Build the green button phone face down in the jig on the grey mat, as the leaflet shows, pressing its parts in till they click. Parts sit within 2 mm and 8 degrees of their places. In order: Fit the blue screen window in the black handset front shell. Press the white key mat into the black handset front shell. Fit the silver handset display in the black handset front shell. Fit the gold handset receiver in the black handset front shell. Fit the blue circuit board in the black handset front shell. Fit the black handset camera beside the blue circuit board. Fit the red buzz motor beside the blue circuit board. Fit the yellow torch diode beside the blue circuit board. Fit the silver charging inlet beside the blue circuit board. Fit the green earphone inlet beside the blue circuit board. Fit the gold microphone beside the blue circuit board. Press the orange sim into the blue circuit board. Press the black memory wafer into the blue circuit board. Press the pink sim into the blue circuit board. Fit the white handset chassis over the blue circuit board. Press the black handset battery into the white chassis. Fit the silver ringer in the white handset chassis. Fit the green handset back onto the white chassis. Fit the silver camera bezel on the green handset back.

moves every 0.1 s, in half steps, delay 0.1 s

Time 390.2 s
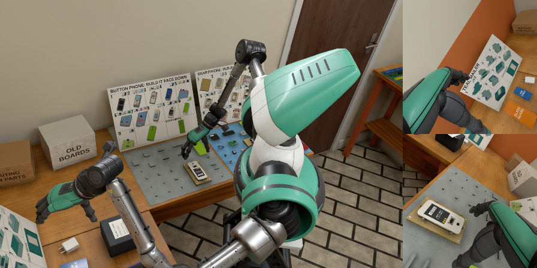C540 R526802572506599488411499454096t515488623i524606624m506606625r490540566l479539560e565675584 L442700399500600500600500492096t515512623i521394624m504394625r487393622l472396602e514711361

R504504530506498502500t500512501i500489501m500492500
R508514559508498505500t499516501i500485501m500488500e498518504
R510522583508498505500t499513500i500488500m500488500
R511526597510498505500t500512500i500488500m500488500
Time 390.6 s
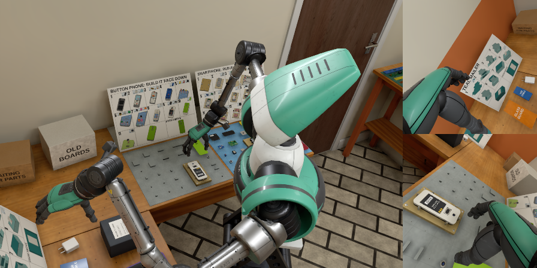C540 R527804583503600493412500453074t515504624i524590625m506595625r490540566l479539560e564678584 L442700399500600500600500492096t515512623i521394624m504394625r487393622l472396602e514711361

R511526593510496505500t500507500i500495500m500488500
R509526571510496505500i500495500m500495500
R507524547m500495500e533542508
R502516522504500502500t500505500m500499500r500500499l500500499
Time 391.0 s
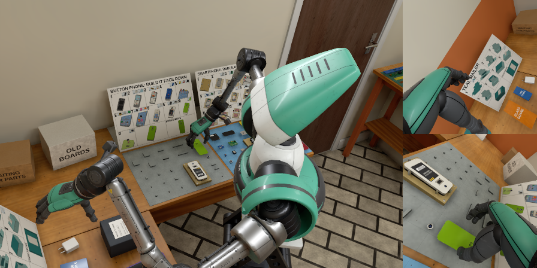C540 R528810598501600498413500451058t515511624i524583625m506585625r490540566l479539560e569687586 L441700399500600500600500492096t515512623i521394624m504394625r487393622l472396602e514711361

Rt500501500m500498500r500499500l501500500
Rt500504500i500498500m500498500r500500499
Rt500498500i499500500r500500501
R500502498i500501500m500499500
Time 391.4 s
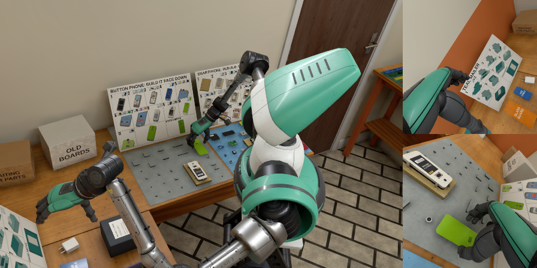C540 R528811599500600499413500451053t515514624i524581625m506582625r490540566l479539560e571688586 L442700399500600500600500492096t515512623i521394624m504394625r487393622l472396602e514711361

R502512498i500501500e518516501
R504522500500502500500e534530500
R502520500e532528500
R502510502e520516499
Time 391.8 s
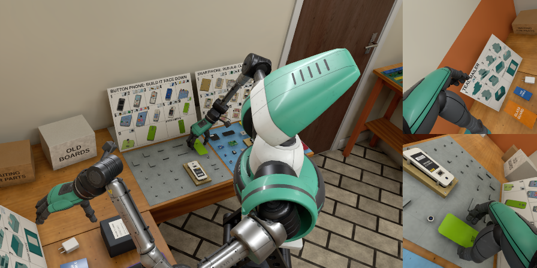C540 R529814599500600499413500452056t515512624i524582625m506582625r490540567l479539560e576693587 L442700399500600500600500492096t515512623i521394624m504394625r487393622l472396602e514711361

R500504500
hold
hold
hold
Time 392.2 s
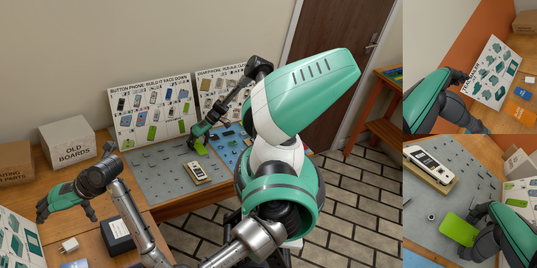C540 R529815599500600499413499452055t515512624i524582625m506582625r490540567l479539560e577694587 L441701399500600500600500492096t515512623i521394624m504394625r487393622l472396602e514711361

Rt500503500i500497500m500498500
Rt500505500i500495500m500495500
hold
Rt500505500i500495500m500495500
Rt500504500i500495500m500495500
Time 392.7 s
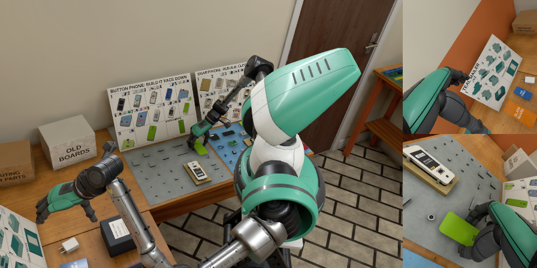C540 R529815599500600499413500451047t515515624i524578625m506577625r490540567l479539560e577694587 L442700399500600500600500492096t515512623i521394624m504394625r487393622l472396602e514711361

Rt500499500i500495500m500499500
R500498500t500501500i500499500
R502496500t500502500r500500498l500500499
R500494500t500504500m500499500l500500498
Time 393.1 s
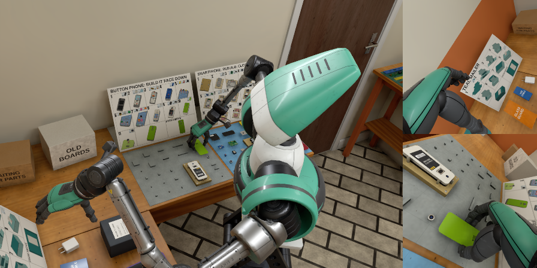C540 R529814599500600499413500452046t515515625i524576626m506576625r490540566l479539560e576693587 L442700399500600500600500492096t515512623i521394624m504394625r487393622l472396602e514711361

R500492500r500500498
R500490500i500499500r500500498
R500488500
R500490500l500501499
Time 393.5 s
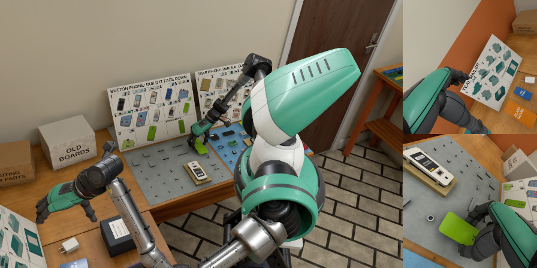C540 R529813599500600499413500452046t515516625i524576626m506576625r490540564l479539558e574691587 L442700399500600500600500492096t515512623i521394624m504394625r487393622l472396602e514711361

R500492500
R500492500
hold
hold
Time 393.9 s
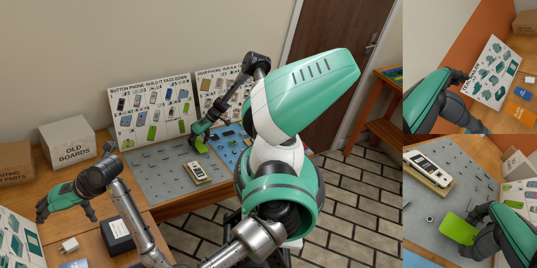C540 R529811599500600499413500451046t515516625i524576626m506576625r490540563l479540557e573689586 L442700399500600500600500492096t515512623i521394624m504394625r487393622l472396602e514711361

hold
R500498498
hold
R498494496
R498490496
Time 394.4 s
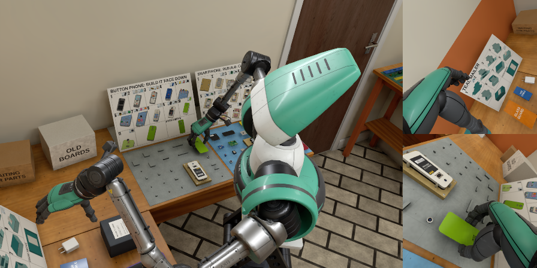C540 R529811599500600499413500452046t515516625i524576626m506576625r490540563l479540557e573688586 L442700399500600500600500492096t515512623i521394624m504394625r487393622l472396602e514711361

R499486492
R501486490
R499484486
R499486482500500498500
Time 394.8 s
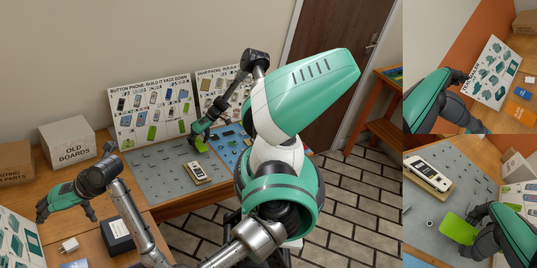C540 R528808597500600499413500452046t515516625i524576626m506576625r490540563l479540557e571684586 L441700399500600500600500492096t515512623i521394624m504394625r487393622l472396602e514711361

R500486478
R500488472
R500490468
R499494462
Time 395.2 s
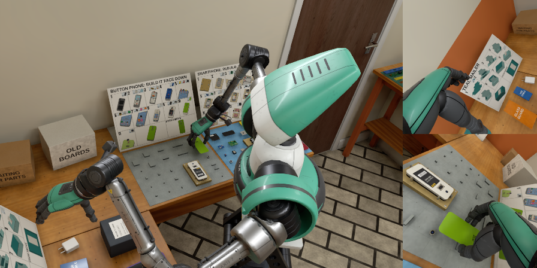C540 R528806591501600499412500452046t515516625i524576626m506576625r490540563l479540557e570680585 L441700399500600500600500492096t515512623i521394624m504394625r487393622l472396602e514711361

R497494458
R497496454
R498498452
R500500452
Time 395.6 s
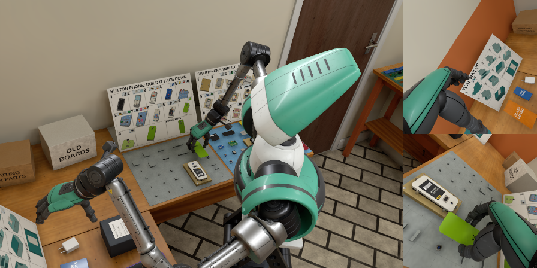C540 R528805582501600499413501452046t515516625i524576626m506576625r490540563l479540557e571678585 L441700399500600500600500492096t515512623i521394624m504394625r487393622l472396602e514711361

R500498452
R500498450500500498500
R498500450t501503500
R498500452
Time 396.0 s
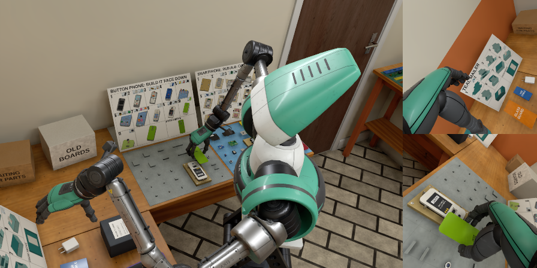C540 R528805572502600500413501451046t515516625i524576626m506576625r490540563l479540557e573677585 L442700399500600500600500492096t515512623i521394624m504394625r487393622l472396602e514711361

R497500456
R499502458
R499502462
R498502466
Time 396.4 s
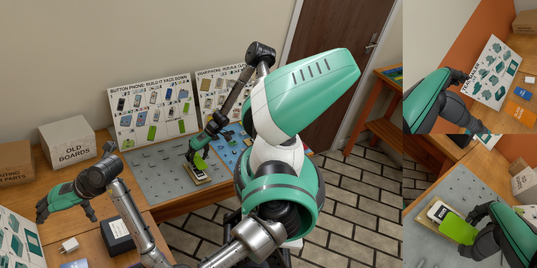C540 R527805563502600500413501451045t515516625i524576626m506576625r490540563l479540557e576679586 L442700399500600500600500492096t515512623i521394624m504394625r487393622l472396602e514711361

R498502472
R500504474
R500504478
R499504482
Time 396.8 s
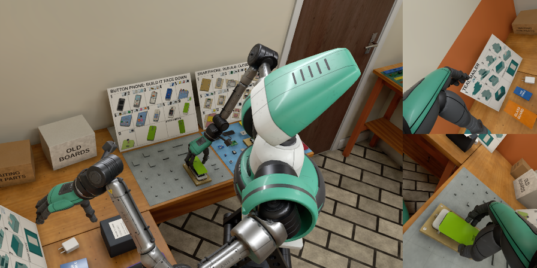C540 R527806558502600500413501451045t515516625i524576626m506576625r490540563l479540557e579682586 L441700399500600500600500492096t515512623i521394624m504394625r487393622l472396602e514711361

R499506486
R501506490502500498500
R501504492
R500502494500500500500
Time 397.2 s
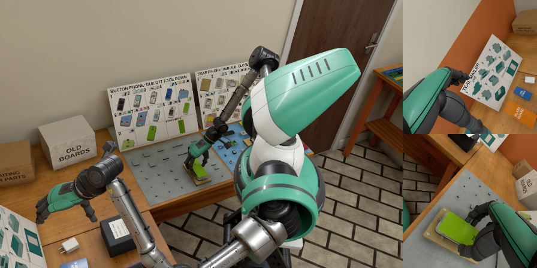C540 R527807555503600500413502451045t515516625i524576626m506576625r490540563l479540557e580684586 L442700399500600500600500492096t515512623i521394624m504394625r487393622l472396602e514711361

hold
hold
hold
R500502500502498498500
R500506500502498496500
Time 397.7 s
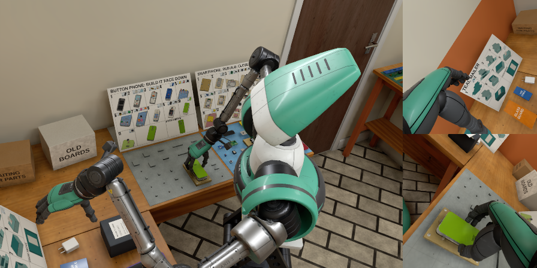C540 R527807555502600500413502451045t515516625i524576626m506576625r490540563l479540557e581684586 L442700399500600500600500492096t515512623i521394624m504394625r487393622l472396602e514711361

R500506500
R500504500
hold
Rt499502500
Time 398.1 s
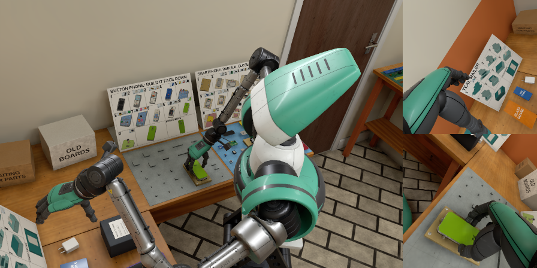C540 R527808555504600501413504451045t515516625i524576626m506576625r490540563l479540557e581686586 L441700399500600500600500492096t515512623i521394624m504394625r487393622l472396602e514711361

hold
hold
R500500500
R500502500
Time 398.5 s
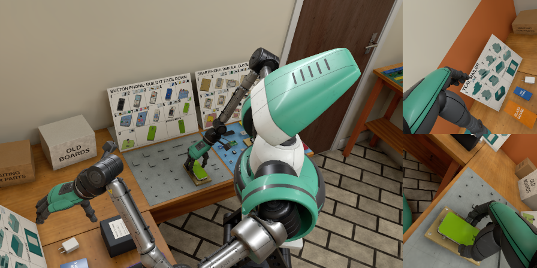C540 R527808555504600501413504451046t515516625i524576626m506576625r490540563l479540557e581686586 L442700399500600500600500492096t515512623i521394624m504394625r487393622l472396602e514711361

hold
R500502500
hold
hold
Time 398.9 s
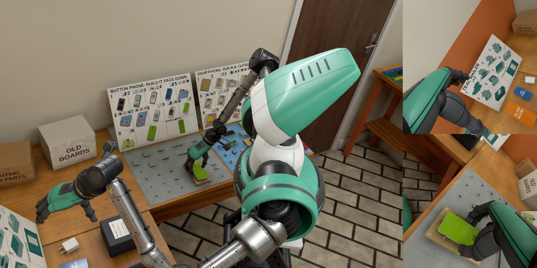C540 R527809555504600501413504451046t515516625i524576626m506576625r490540563l479540557e581686587 L442700399500600500600500492096t515512623i521394624m504394625r487393622l472396602e514711361

hold
Rt500501500m500499500
Rt501500500i500499500m500499500
Rt500499500i500501500m500501500
Rt500498500i500502500m500502500
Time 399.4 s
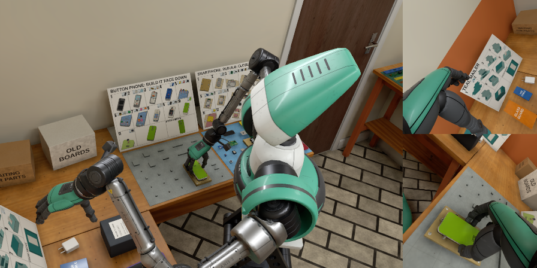C540 R527809555504600501413504451047t515515625i524576626m506576626r490540563l479540557e581686587 L442700399500600500600500492096t515512623i521394624m504394625r487393622l472396602e514711361

Rt500497500i500503500m500503500
Rt500496500i500505500m500504500
Ri500505500m500504500r500500501l500500501
Ri500503500r500500502l500500502
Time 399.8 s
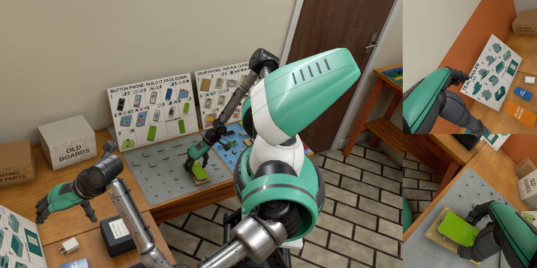C540 R527809555504600501413504451055t515511625i524581626m506581626r490540563l479540557e581686587 L442700399500600500600500492096t515512623i521394624m504394625r487393622l472396602e514711361

hold
Rt500500499r500500502
R500498500l500499501
R500496500
R500492500
R500488500
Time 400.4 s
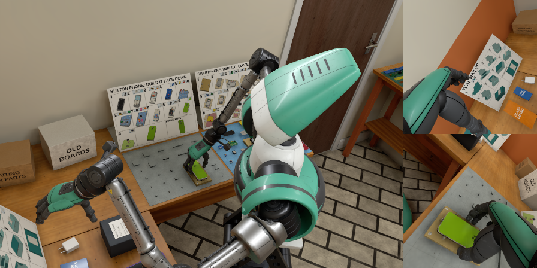C540 R527809555504600501413504451056t515511624i524582626m506582626r490540566l478539560e581686586 L442700399500600500600500492096t515512623i521394624m504394625r487393622l472396602e514711361

R500490500
hold
hold
hold
